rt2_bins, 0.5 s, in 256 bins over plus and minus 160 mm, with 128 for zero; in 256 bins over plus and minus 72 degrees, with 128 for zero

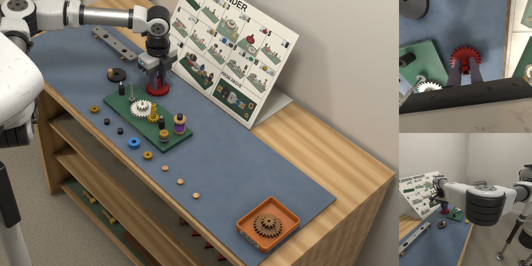R 750 51 34, 0 0 -100, 100 -6 0, 18. Base. Camera -184 -929 1235, 53 45 -72, 69 -72 5

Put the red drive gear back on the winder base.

0 128 128 133 128 128 128 227 128 128 128
